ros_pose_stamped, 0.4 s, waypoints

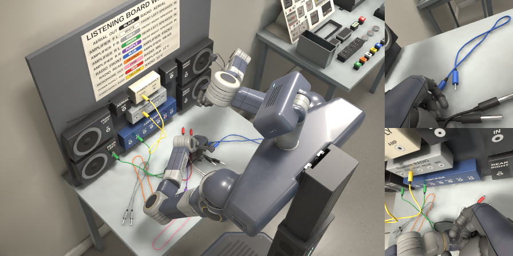R 463 -123 278, -37 82 -43, 76 1 -65, 13, tips 18 27 106, 17 66 108, 7 43 74, -10 40 66, -21 39 60. L 427 -104 10, -17 -7 -98, -42 91 1, 13, tips 17 -27 106, 18 -67 107, 7 -43 74, -10 -40 66, -21 -39 60. Base. Camera -272 718 1571, 42 -45 -79, -71 -70 2
right_pose: {position: {x: 0.4630, y: -0.1229, z: 0.2785}, orientation: {x: -0.698, y: -0.477, z: -0.091, w: 0.526}}
right_gripper: {position: 0.0126}
right_thumb: {thumb_x: 0.0176, thumb_y: 0.0272, thumb_z: 0.1061}
right_index: {index_x: 0.0173, index_y: 0.0662, index_z: 0.1076}
right_middle: {middle_x: 0.0066, middle_y: 0.0435, middle_z: 0.0737}
right_ring: {ring_x: -0.0099, ring_y: 0.0401, ring_z: 0.0659}
right_little: {little_x: -0.0215, little_y: 0.0392, little_z: 0.0596}
left_pose: {position: {x: 0.4268, y: -0.1038, z: 0.0096}, orientation: {x: 0.215, y: -0.972, z: 0.016, w: 0.088}}
left_gripper: {position: 0.0127}
left_thumb: {thumb_x: 0.0175, thumb_y: -0.0273, thumb_z: 0.1061}
left_index: {index_x: 0.0176, index_y: -0.0668, index_z: 0.1073}
left_middle: {middle_x: 0.0065, middle_y: -0.0431, middle_z: 0.0740}
left_ring: {ring_x: -0.0099, ring_y: -0.0398, ring_z: 0.0660}
left_little: {little_x: -0.0214, little_y: -0.0389, little_z: 0.0596}
base: {forward: 0.0000, left: 0.0000, turn_left: 0.000}

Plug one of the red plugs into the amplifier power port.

right_pose: {position: {x: 0.4632, y: -0.1230, z: 0.2784}, orientation: {x: -0.698, y: -0.476, z: -0.091, w: 0.527}}
right_thumb: {thumb_x: 0.0175, thumb_y: 0.0268, thumb_z: 0.1063}
right_index: {index_x: 0.0174, index_y: 0.0662, index_z: 0.1083}
right_middle: {middle_x: 0.0066, middle_y: 0.0435, middle_z: 0.0738}
right_ring: {ring_x: -0.0102, ring_y: 0.0402, ring_z: 0.0652}
right_little: {little_x: -0.0212, little_y: 0.0395, little_z: 0.0593}
left_pose: {position: {x: 0.4268, y: -0.1035, z: -0.0044}, orientation: {x: 0.216, y: -0.972, z: 0.018, w: 0.087}}
left_thumb: {thumb_x: 0.0167, thumb_y: -0.0275, thumb_z: 0.1060}
left_index: {index_x: 0.0174, index_y: -0.0673, index_z: 0.1073}
left_middle: {middle_x: 0.0065, middle_y: -0.0432, middle_z: 0.0741}
left_ring: {ring_x: -0.0099, ring_y: -0.0398, ring_z: 0.0661}
left_little: {little_x: -0.0208, little_y: -0.0395, little_z: 0.0597}
